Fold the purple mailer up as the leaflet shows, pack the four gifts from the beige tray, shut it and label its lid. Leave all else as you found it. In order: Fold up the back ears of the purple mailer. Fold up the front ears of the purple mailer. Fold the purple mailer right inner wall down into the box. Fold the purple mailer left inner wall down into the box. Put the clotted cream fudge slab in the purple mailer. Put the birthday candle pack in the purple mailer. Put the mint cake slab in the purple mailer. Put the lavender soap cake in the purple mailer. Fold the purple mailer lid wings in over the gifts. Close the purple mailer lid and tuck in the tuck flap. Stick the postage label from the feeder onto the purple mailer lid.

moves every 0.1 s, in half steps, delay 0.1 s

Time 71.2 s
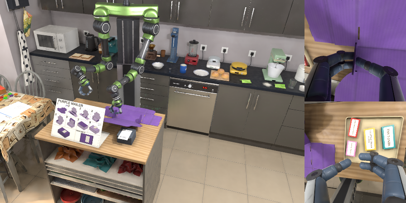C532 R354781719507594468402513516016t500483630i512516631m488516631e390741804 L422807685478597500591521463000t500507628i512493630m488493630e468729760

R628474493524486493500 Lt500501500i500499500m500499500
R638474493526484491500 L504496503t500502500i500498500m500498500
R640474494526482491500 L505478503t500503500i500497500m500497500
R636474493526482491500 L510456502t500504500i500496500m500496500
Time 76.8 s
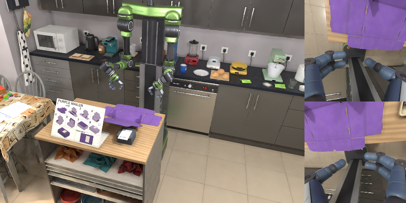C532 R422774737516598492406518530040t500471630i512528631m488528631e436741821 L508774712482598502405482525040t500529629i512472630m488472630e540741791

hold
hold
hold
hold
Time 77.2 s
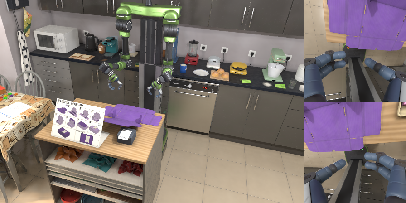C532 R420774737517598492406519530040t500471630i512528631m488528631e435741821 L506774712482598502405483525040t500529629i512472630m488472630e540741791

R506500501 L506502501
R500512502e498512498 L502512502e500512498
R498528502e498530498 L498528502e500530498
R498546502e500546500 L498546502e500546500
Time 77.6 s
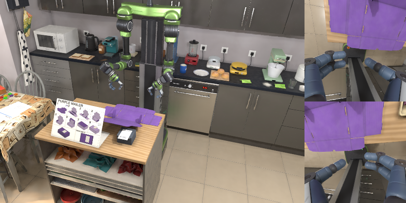C532 R421775737516598492406518530040t500471630i512528631m488528631e436741821 L508775712482598502405482525040t500529629i512472630m488472630e540741791

R500560502e500552500 L498560502e500552500
R502562502e502554502 L500562502e500554502
R502560502e500554500 L502560502e500554502
R502556502e500554500 L502554502e500554500
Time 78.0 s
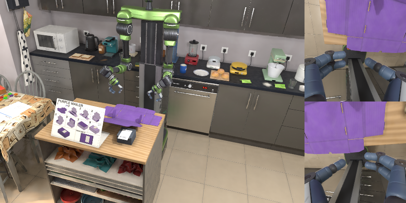C532 R421785737517598492406518530040t500471630i512528631m488528631e436749821 L507785712482598502405482525040t500529629i512472630m488472630e540749791

R500552502e500554500 L502552502e500554500
R500550502e500554498 L500550502e500554498
R500548502e498554498 L500550502e500554498
R500542500e498554498 L500542502e501554496
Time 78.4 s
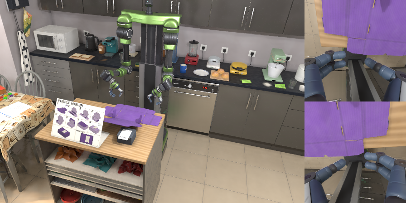C532 R421794737517598492406518530040t500471630i512528631m488528631e436758822 L507794713482598502405482525040t500529629i512472630m488472630e540758791

R500528500e498540498 L502526502e499540496
R502512502
hold
hold
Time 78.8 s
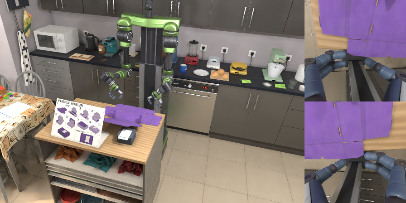C532 R421799737516598492406518530040t500471630i512528631m488528631e435766821 L507799712482598502405482525040t500529629i512472630m488472630e540766791

hold
hold
R500532500502498500500 L500532500502502500500
R500564500504496501500 L500564498502504498500
R500588500 L500590498504504499500
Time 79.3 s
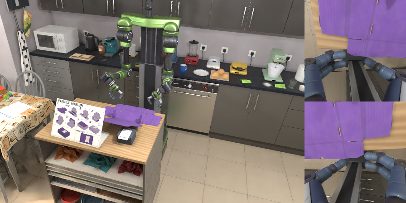C532 R421800737517598492406518530040t500471630i512528631m488528631e436766821 L507800713482598502405482525040t500529629i512472630m488472630e540766791

R500592500504496501500 L500592498502504498500
R502578502 L500578500502504498500
R501558504 L500556502
R501532504 L500532502
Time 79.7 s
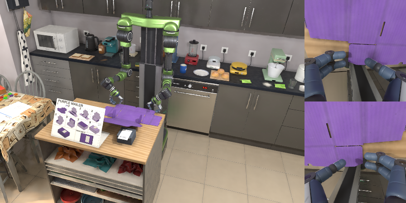C532 R421814737517599495406517528040t500471630i512528631m488528631e435766821 L507814712483598505405482527040t500529629i512472630m488472630e540766790

hold
R500504502
Ri500501500
Lm500499501
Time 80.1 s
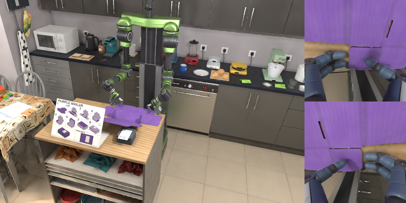C532 R421818737516599495405517528039t500471630i512527630m488528630e436766821 L507818712484599505406483528040t500529629i512472630m488473630e540766790

Li500499501
R506502499 L495502505
R515502497i500502501 L486502507
R522502494m500501501 L480502508
R524502495 L478502510i500499501
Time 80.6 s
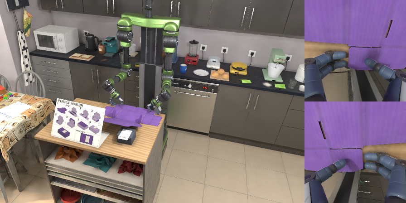C532 R421818737516599495405517528039t500471630i512528630m488528630e435766821 L506818712484599505405483528040t500529629i512472630m488472630e540766790

R519496498 L482496509
R515486499m500499501 L486486507m500500501
R513476498i500497501m500497501 L489478506i500503501m500503501
R515468499i500495500m500495500 L489470506i500505500m500505500
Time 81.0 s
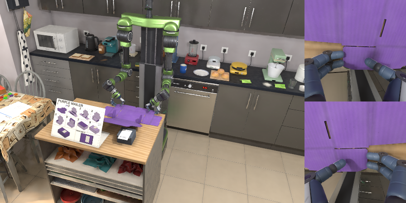C532 R424818736516599495405516528044t500471630i512533631m488532631e436766822 L504817713484599505405483528045t500529629i512467632m488467632e540766791

R517462497i500493499m500493499 L486462507i500507499m500507499
R521460496i500491498m500491498 L482460509i500509498m500509498
R527460495i500489497m500489497 L475460511i500511497m500511497
R532462494i500488497m500487497 L469462512i500513496m500513496
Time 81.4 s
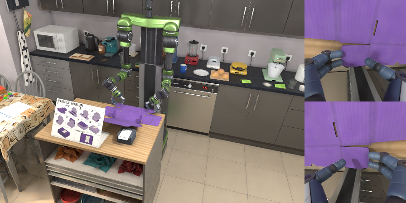C532 R425812736515599495405516528047t500471630i512535633m488535633e436766822 L502812713484599505405484528047t500529629i512465633m488465633e541766791

R538466491i500486496m500486496 L465466513i500514496m500515496
R543472490i500485495m500484495 L460472514i500516495m500516495
R541480490i500484496m500484496 L460480514i500516496m500516496
R532492492i500485497m500485497 L469492512i500515497m500515497
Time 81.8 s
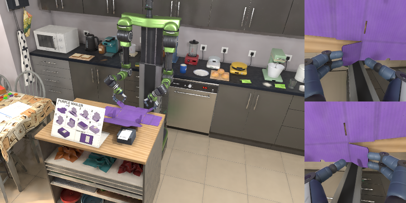C532 R429805735514599495405515528044t500471630i512533630m488533630e435766822 L498805714485599504405485528044t500529629i512468630m488468630e541766790

R528504493 L473502511
R530510494i500496502m500496502 L471510511i500503503m500503503
R534514493i500501504m500501504 L467514512i500498504m500499504
R538518491i500506507m500505506 L463518513i500495506m500495506
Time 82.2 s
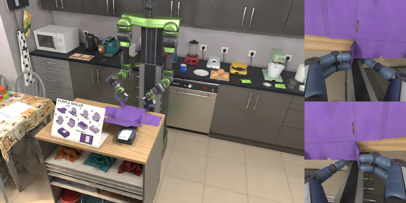C532 R434802733515599495405516528028t500471630i512516624m488516624e435766821 L494802716484599504405484528028t500529629i512484624m488484624e541766790

R543526490501500494500i500510508m500508507 L458526514503500505500i500491507m500490508
R547534489498500489500i500514510m500512508 L456534516504500509500i500488508m500486509
R547542489496500481500i500517511m500515509 L454542515507500518500i500484509m500483510
R544536486491500474500i500511504m500514506 L455534511507500526500i500487506m500490504
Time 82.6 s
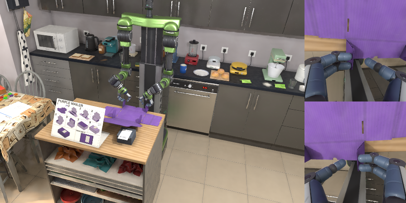C532 R441804732517598495406518528030t500471630i512519628m488518627e435766822 L487805718483598505406482528032t500529629i512480628m488480629e541766791

R539528490490500469500i500503499m500509503 L461528512508500530500i500491504m500497500
R534532495491500472500m500505501 L471530514508500530500i500495501m500501498
R525532497493500476500i500499498m500499499 L477532512507498526500i500501498
R517530497494500480500i500499499m500496498 L486530507504498519500i500504498
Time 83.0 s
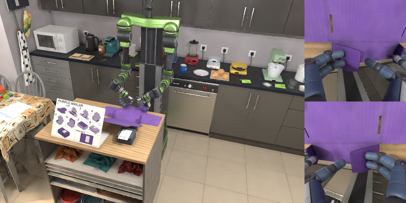C532 R448810729532594491410533526042t500471630i512529632m488532633e435766823 L480810720468594510410467527043t500529629i512467634m488471632e541766791

R509524498m500495498 L491524504503500513500i500505498
R504516499497500493500m500496498 L495516503i500504498
hold
hold
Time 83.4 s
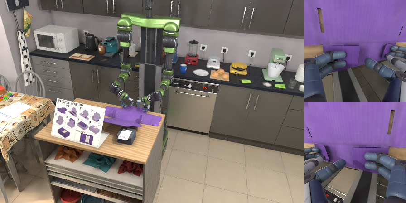C532 R450814729540591489413542525039t500471630i512528630m488527630e435766823 L478814721460591512413458526040t500529629i512472630m488472630e541766792

Lm500499501
Li500500501
Ri500501502m500500501 L500502502
R502502502m500501501 Lm500498502
R485488493503500507500 L509488486497500493500
R458464477506500520500i500502502 L523464456494500480500i500499502
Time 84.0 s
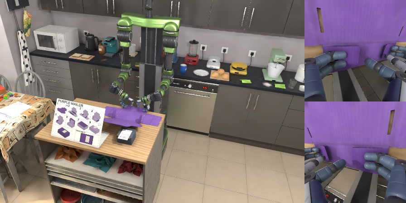C532 R450815729540591488413542525039t500471630i512527630m488527630e435766823 L478815721460591512413458526039t500529629i512473630m488473630e541766791

R424452462509500528500 L538450424491500472500i500499501
R401460457510500531500 L546452403490500469500
R384478460509500526500i500500499 L524460403493500476500m500500499
R376494469506500520500 L477460414498500489500m500501499
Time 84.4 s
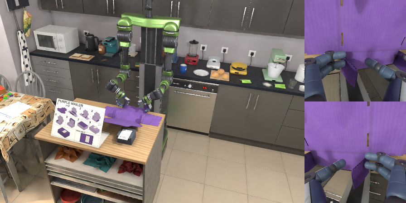C532 R437809723526596492408527527040t500471630i512529632m488527630e433766815 L484808708473596508408472527040t500529629i512472631m488471631e539766784

R372504478503500513500i500499499 L428464443501500504500
R371512484502500509500 L393474472505500515500
R370514488501500506500 L393486497506498522500
R369514490501500506500 L411492508504498519500
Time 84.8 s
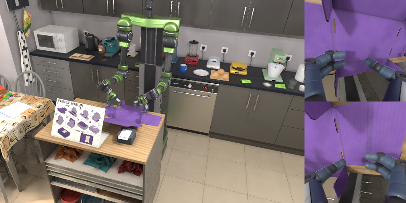C532 R415810718519598495406520527039t500471630i512528631m488527630e427765805 L472803698472595509408470527040t500529629i512472631m488472631e534764770

R383512493 L441496508503500515500
R409510496501500504500 L470498506
R441506500
R469502502
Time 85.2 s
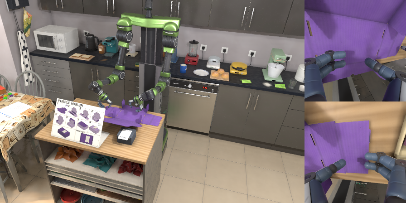C532 R397812717518598495406518527039t500471630i512528631m488527630e419762797 L462802699465593511411463526040t500529629i512472631m488472631e532763768

hold
hold
hold
hold
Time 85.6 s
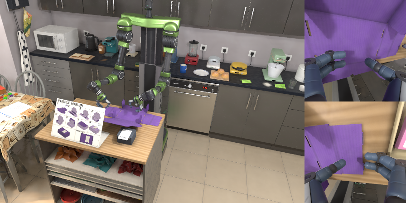C532 R394812717517598495405517528039t500471630i512528631m488527630e418761795 L462802699464593511411463526040t500529629i512472631m488472631e532763768

L500500502
R502502500 L495504503t500496500i500505499m500504500
R502516500 L476520509t500489500i500512499m500512500
R500532500 L458544514500498500500t500489501
R500536500 L454568515t500496499i500504499m500504499
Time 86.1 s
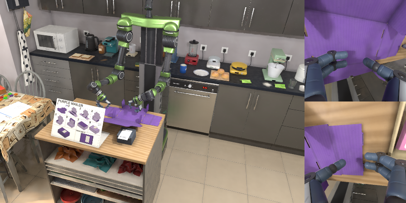C532 R394814717517598495405517527039t500471630i512528631m488527630e418761795 L460804700464593511411463526027t500523629i512479630m488478631e531763768

R500530500 L463584513t500498500i500502500m500502500
L478578508t500496498i500503499m500503499
L491560504t500489495i500508497m500509497
L498534502t500499500i500501500m500501500
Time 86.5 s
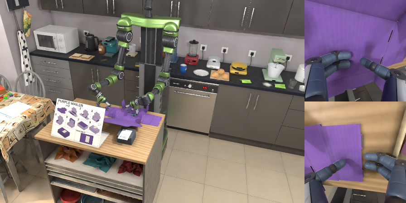C532 R394818716517598495405517527039t500471630i512528630m488527630e417761795 L454816701464593511411463526017t500517628i512484629m488484629e530763767

R502502500 Lt500495497i500504499m500504499
L497526505t500504504i500496504m500496504
Lt500503503i500495505
Lt500504503i500494506m500494506
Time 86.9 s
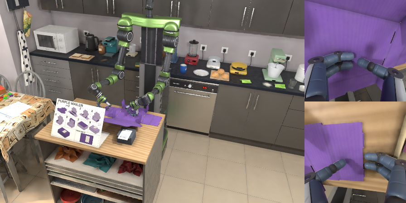C532 R394818717516599495405517527039t500471630i512528630m488527630e417761794 L455817701466594509410465526009t500514628i512488627m488488627e529763767

Li500493506m500494506
R504502499m500501501 Lm500494505
R513502495i500501501m500502501 Li500493505m500494505
R520502494 Lm500494505
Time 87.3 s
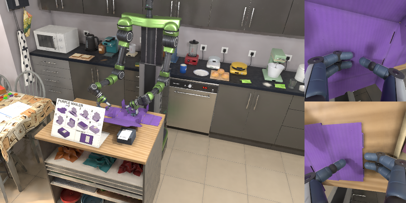C532 R394818717516599495405517528039t500471630i512527630m488527630e417761795 L454817701467594509410465525014t500517630i512486630m488486630e529763767

R522502492i500501501 Lm500494505
R520496494 Li500493504m500494504
R516488493 L499528506m500494504
R513478495m500497500
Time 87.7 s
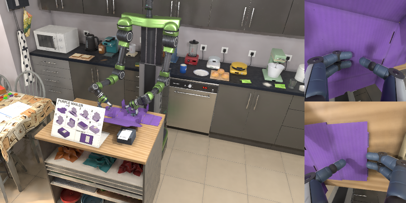C532 R397818716516599495405517528043t500471630i512532632m488532631e418761795 L454817701467594509410466526016t500517630i512485631m488485631e529763767

R513470495i500495499m500495499 Li500494503
R518464493i500493498m500493498 Lm500495503
R522462492i500492498m500492498
R526462491i500490497m500490497
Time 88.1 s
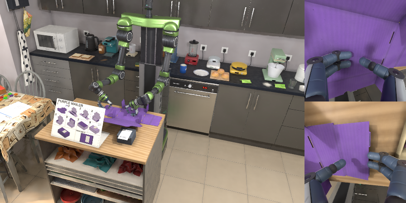C532 R398813716516599495405517528046t500471630i512534632m488534632e419762795 L454817701467594509409466525016t500517630i512484631m488484631e529763767

R531464490i500489497m500489497 Li500495502m500496503
R535468489i500488496m500488496 Li500496502
R537472487i500487496m500488496 Lm500497502
R537482487i500487497m500487497
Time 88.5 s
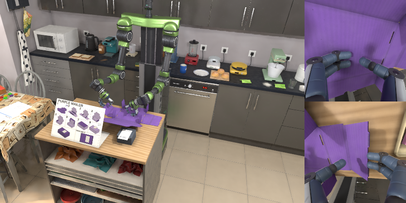C532 R401806715515599495405516528043t500471630i512532630m488532630e420762795 L454817701467594509409466526017t500517630i512483631m488483632e529763767

R535492489i500489498 Lm500497502
R533502488 Li500496502
R535508489i500496502m500497502 Li500496502m500497503
R539512488499500496500i500500504m500500504
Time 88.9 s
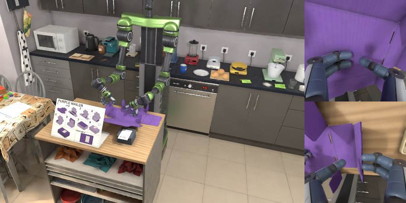C532 R406803713516599495405516528032t500471630i512520626m488520626e421762795 L454817701467594509410466526016t500517630i512485631m488485631e529763767

R542516486500500492500i500503505m500504505
R542518486498498489500i500506506m500507507
R542520486498498487500i500510507m500510508
R533518488498500489500i500512508m500513508
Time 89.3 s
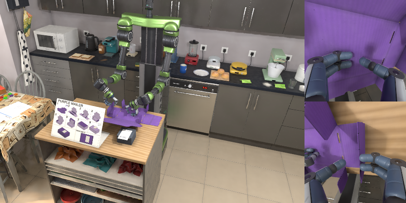C532 R413802711519598494406520527028t500471630i512517625m488517625e423762795 L454817701467594509410466526015t500517630i512486630m488486631e529763767

R520518494i500515509m500516509 Li500494503m500495503
R498510502492502490500i500508502m500508502
R474518515480506486500m500504500
R454528527471508482500i500501499m500500498 Li500494503m500495503
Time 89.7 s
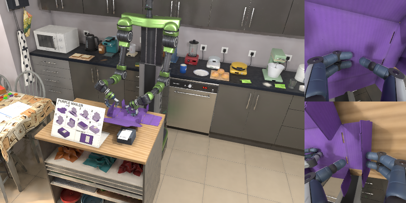C532 R415805711524597492407525527043t500471630i512531633m488531634e424763796 L454817701467594509410466525015t500517630i512485630m488485631e529763767

R444534534466510479500i500499499 Li500493503
R447530530469510480500i500498498m500498498
R456524524475508483500i500497498m500498498 Lm500494504
R471516514484506491500m500497499
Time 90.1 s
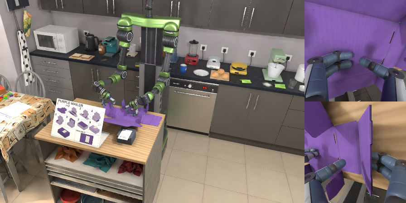C532 R407810716534590473413541526042t500471630i512531632m488531632e424764804 L454817701467594509410466526015t500517630i512485630m488485631e529763767

Ri500498499
Li500494504
hold
R500502498500500500500 Li500493504
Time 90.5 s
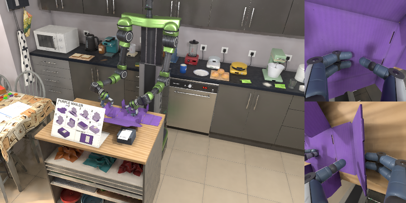C532 R404811717537587467414545525040t500471630i512529631m488528631e423764806 L454817701467594509410466526016t500517630i512484631m488484631e529763767

hold
Rt500505500i500496500m500496500
Ri500495500m500495500 Lm500495503
Rt500505500i500495500m500495500
Rt500505500i500495500m500495500 Li500494503
Rt500505500i500495500m500495500
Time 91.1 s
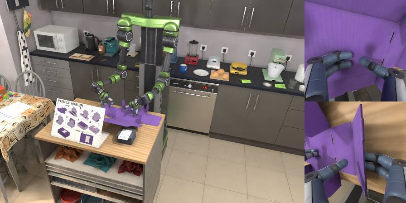C532 R404811717537587467414545525030t500476630i512524630m488523631e423764806 L454817701467594509410466526016t500517630i512484631m488484631e529763767

Rt500505500i500495500m500495500
Rt500505500i500495500m500495500
Rt500505500i500495500m500495500
Rt500505500i500495500m500495500
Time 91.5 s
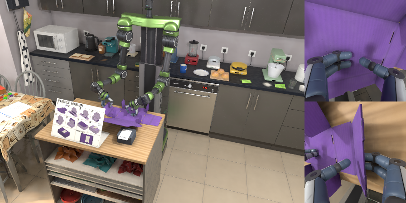C532 R404811717537587467414545525019t500482630i512518631m488518631e424764806 L454817701467594509410466526016t500517630i512485631m488484631e529763767

Rt500505500i500495500m500495500
Rt500505500i500495500m500495500
Rt500505500i500495500m500495500
Rt500505500i500495500m500495500
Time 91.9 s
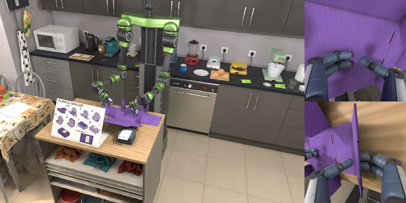C532 R404811717537587467414545525007t500488630i512513631m488512631e423764806 L454817701467594509410466526016t500517630i512485631m488484631e529763767

Rt500505500i500495500m500499500
Rt500505500i500495500m500501500 Lm500496503
Rt500501499i500499499m500498499
Rt500503497i500497498m500496498
Rt500506495i500494496m500493497
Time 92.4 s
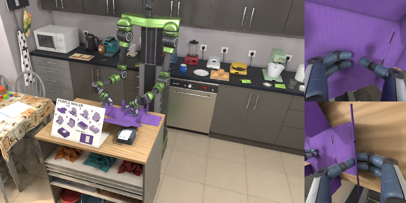C532 R404811717537587467414545525000t500493630i512510632m488511631e423764806 L454817701467594509410466526016t500517630i512485631m488484631e529763767

Rt500507494i500494496m500494497
Rt500507495m500494497
Ri500494497 Li500494502
hold
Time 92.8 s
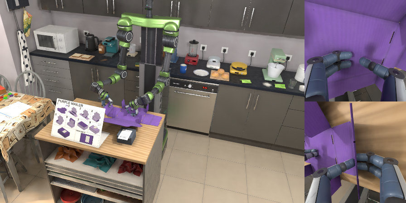C532 R404811717537587467414545525000t500493628i512509630m488508630e423764806 L454817701467594509410466526016t500517630i512485631m488485631e529763767

hold
R499502496
R497504495
Li500493503
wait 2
R520472490503500513500
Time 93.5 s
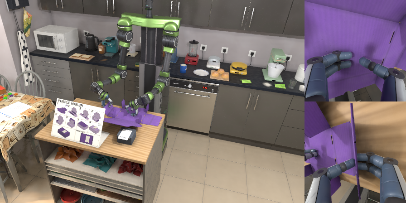C532 R404812717537587467414545525000t500493628i512509630m488508630e423764805 L454817701467594509410466526016t500517630i512485630m488485631e529763767

R540444484509498526500
R555432479512498539500
R562438478514500544500 Li500494504
R564450478514500544500
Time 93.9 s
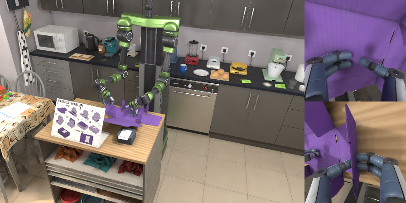C532 R408805716526592471409534526000t500493629i512509630m488510630e426765807 L454817701467594509410466526016t500517630i512484630m488484631e529763767

R564460478512500543500
R566470477512500543500 Li500494503
R570478476512500543500
R572488476512500543500
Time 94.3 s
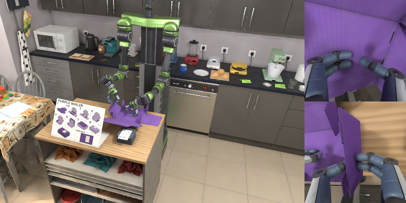C532 R418797713501598479404507527002t500491630i512509630m488511630e430765807 L454817701467594509410466526016t500517630i512484631m488484631e529763767

R572494476512500543500 Lm500497503
R562500478509502535500t500511492i500495498
R548504483507502526500 Li500495503
R529506489
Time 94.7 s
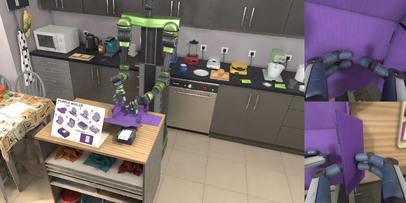C532 R428795710476596486406480527004t500489631i512509629m488512629e433765803 L454817701467594509410466526016t500517630i512484631m488485631e529763767

Rm500492500 Li500494503
hold
hold
hold
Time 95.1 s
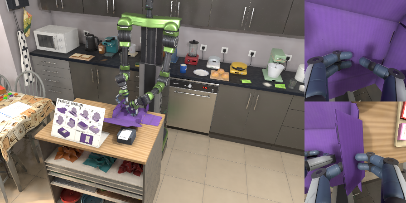C532 R432795709470594487407474526004t500489631i512509629m488512629e434764802 L454817701467594509410466526015t500517630i512485631m488485631e529763767

R498502498500500500500t500513491i500496499
Li500493503m500495503
hold
hold
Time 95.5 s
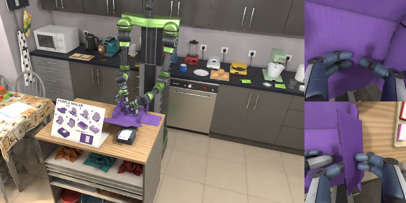C532 R432794709469594488407473526003t500490631i512509630m488512629e434764801 L454817701467594509410466526015t500517630i512485631m488485631e529763767

hold
Rt500509494i500497499m500495500
Rt500503498i500499500m500498500
Rt500499500i500501500m500501500 Lm500495503
Rt500497500i500502500m500502500
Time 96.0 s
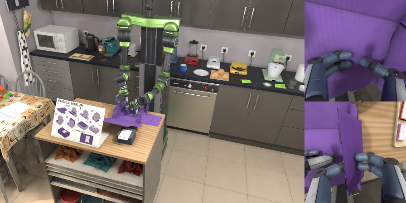C532 R432794709469594487407473526004t500490631i512509630m488512630e434764801 L454817701467594509410466526015t500517630i512485631m488485631e529763767

Rt500497499i500504500m500504500 Li500493502
Rt500495499i500505500m500505500
Rt500487499i500513501m500514501
Rt500483499i500516500m500520501
